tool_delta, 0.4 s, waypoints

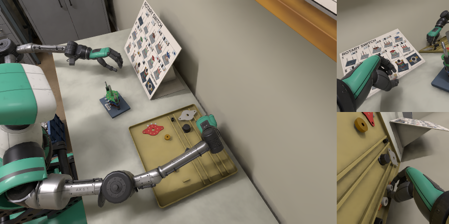R 191 785 456, 44 87 25, -41 -5 91, 7, tips 15 32 124, 15 64 125, 6 44 74, -10 40 65, -21 39 59. L -235 728 778, 64 75 -16, -77 63 -14, 20, tips 15 -30 124, 21 -64 125, 4 -65 125, -12 -65 122, -27 -67 109. Base. Camera 806, 2 82 58, 100 -2 0

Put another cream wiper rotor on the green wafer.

R498500497500500500493t501511497i501490497m500500495r500500496l502500495 L500500500500500500501t500500500i500500500m500500500r500500500 B500500500
